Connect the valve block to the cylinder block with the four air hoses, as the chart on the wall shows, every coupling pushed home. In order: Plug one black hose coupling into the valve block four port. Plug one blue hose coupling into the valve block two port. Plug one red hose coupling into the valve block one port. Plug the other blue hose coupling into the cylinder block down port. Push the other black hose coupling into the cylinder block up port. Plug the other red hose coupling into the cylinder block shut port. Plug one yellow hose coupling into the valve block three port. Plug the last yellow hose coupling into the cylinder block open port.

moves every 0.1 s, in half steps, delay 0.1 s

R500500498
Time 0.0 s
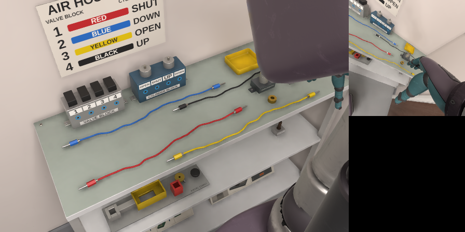C548 R596667417500600500464500593096t515488623i521606624m504606625r487607622l472604602e573565330

Rm500498500
Ri498500500m500481499r500489501l500498501
Ri496500500m500456485r500458494l502476507
Ri495500500m502446462r502437467l506446496
Rm502461457r503452448l507440467
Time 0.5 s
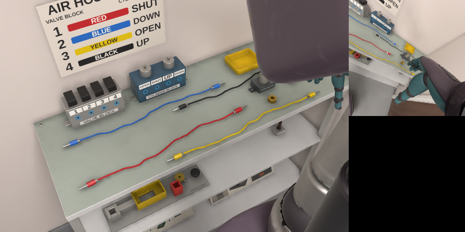C548 R596667417500600500464500593085t515488623i518605624m504570616r487574619l473587608e572565330

Ri498500500m502484471l504464455
Rl501491467
Rm500499494l500501488
Rm500500495r500500495l501501495
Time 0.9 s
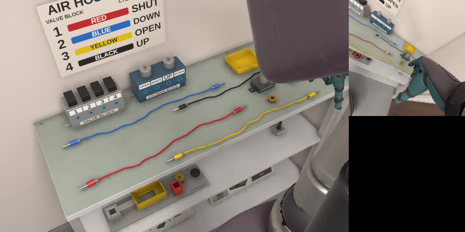C548 R596667417500600500464500593072t515488623i515605624m506543578r490540571l478538564e572565330

Rl501501496 B504500502
Rr500500498l501500498 B515500506
Rr500500499l500500499 B530500512
B544499518
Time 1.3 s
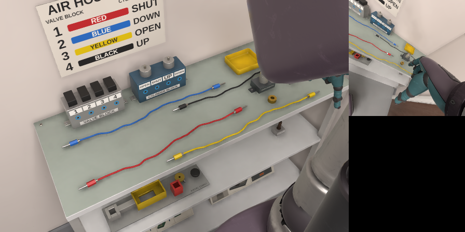C548 R594666420500600500463500593072t515488623i515606624m506543574r490540567l479539560e570565336

R496502509 B553499522
B558500524
B558500524
B553500522
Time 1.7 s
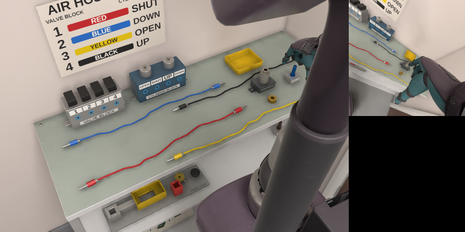C548 R578667444500600500457500590072t515488623i515606624m506543574r490540566l479539560e559565358

B544500518
B532500513
B518500508
hold
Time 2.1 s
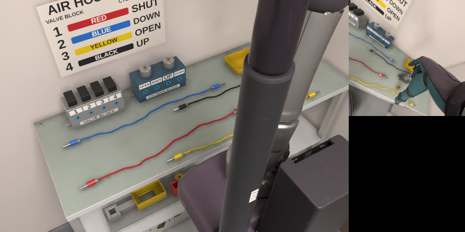C548 R564667461500600500452500588072t515488623i515606624m506543574r490540566l479539560e551565372

hold
hold
hold
hold
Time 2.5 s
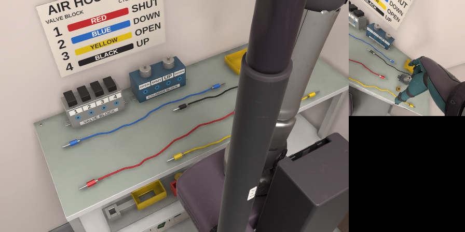C548 R564667460500600500452500588072t515488623i515606624m506543574r490540566l479539560e552565372

hold
hold
hold
R493520512t500511502i500489502
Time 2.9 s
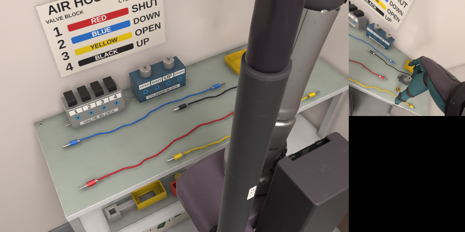C548 R564667461500600500452500588072t515488623i515606624m506543574r490540566l479539560e552565372

R484544529
R470570545499500502500t500512500i500487499
R462584553498500507500t500509496i500489492
R449594552496500509500t500509492i500488486
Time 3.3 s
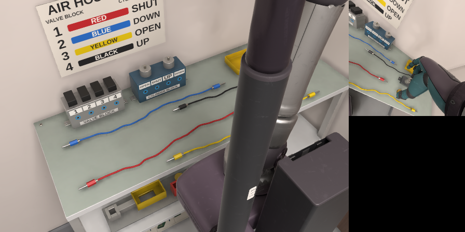C548 R560677467499600499452500588047t515503624i515587623m506543574r490540566l479539560e558568381

R440596548494500510500t501512484i501489485
R432594542494500510500t500510486i501490490
R424592535497500511500t500511490i501490496
R418590528497500511500t501511496i501489499
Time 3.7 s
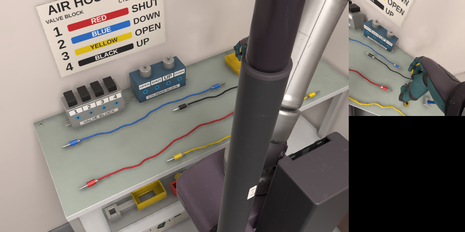C548 R548694475492600495452501588026t516517607i517573608m506543574r490540566l479539560e567576397

R415586521497500511500t502511499i501495500
R409582516494500510500t501508500i500495500
R406580511495500512500t500500499i501495498m500500499r500501499l500500499
R401578508495500512500t499496500i500498500m500500501r500501500l500501500
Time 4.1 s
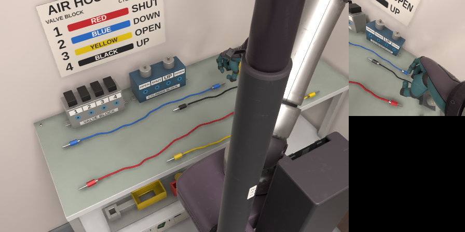C548 R532709479486599491452501588011t517528606i518565607m506543574r490540566l479539559e572587410

R402574506497500511500t500500501l500500501
R403568501496500509500t501503501l500500501
R411560497498500507500t501504500
R419552495t501508496i502492496m500501498r500500499l500500498
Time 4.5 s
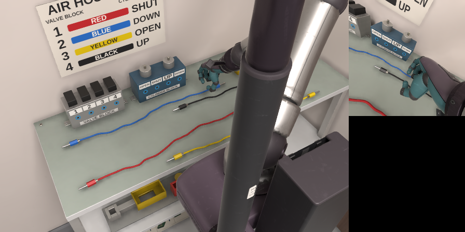C548 R516721479480597488452500587011t518528607i517565608m506543575r490541566l478539560e578602421

R433542496t500501500i500499500m500501500r500499500l501500500
R456526496500500502500i500502501
R479512497i499504502m500500501r500500501l500500501
Rt500499500
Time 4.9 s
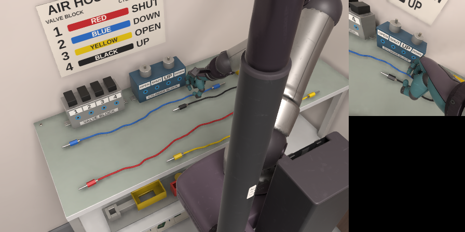C548 R507727479479597488452500587010t518530607i518564608m506544574r490540566l479539560e580612427

hold
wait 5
R501498496
hold
hold
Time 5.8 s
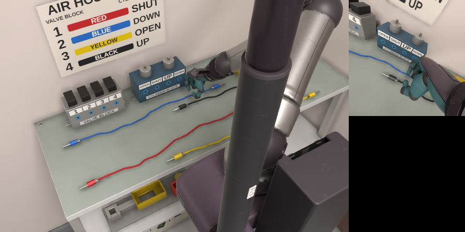C548 R507727479479597488452500588010t518529606i518564608m506544574r490540566l479539560e581612426

hold
R489522488
R478544479
R478562477e546604518
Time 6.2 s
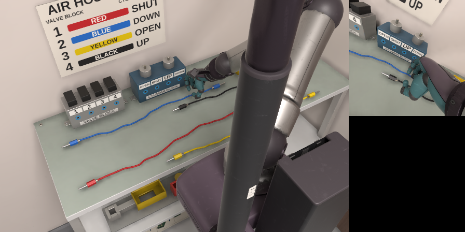C548 R506729478479597488452500588010t518529606i518564608m506544574r490540566l479539560e583617428

R483564482
R491558488
R494548493
R500530498
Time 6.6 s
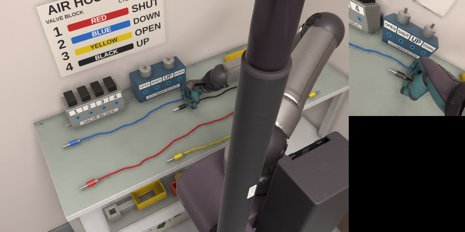C548 R503740475479597488451500587010t518529606i518564608m506544574r490540566l479539560e589632430

R500514498
hold
Rt500505500i501495500
hold
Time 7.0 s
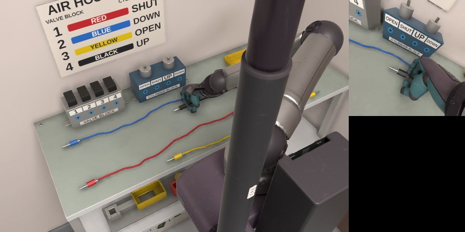C548 R503742475479597488452500587010t518530606i518564608m506544574r490540566l479539560e589634430

Ri500495500
Ri500495500
Ri500495500
Rt500502500i500501500
